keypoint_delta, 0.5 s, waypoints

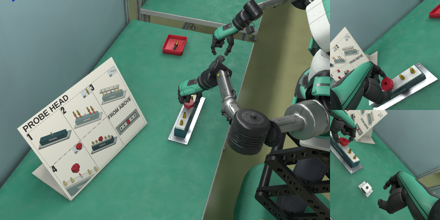R 239 893 1219, 0 100 0, -100 0 6, 19, tips 15 23 124, 15 71 126, 6 43 74, -10 41 66, -21 39 59. L 93 944 968, 0 100 0, 95 0 -33, 20, tips 13 -22 124, 16 -70 126, 6 -44 70, -10 -40 62, -22 -41 56. Base. Camera 1036, 0 71 70, 100 0 0

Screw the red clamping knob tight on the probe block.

R500500500495500500504500499t500500500i500499500m500500500r500500500l500500500 L499500500483499506521499493t492480498i509517496m500500500r500499499l501500499 B500500500
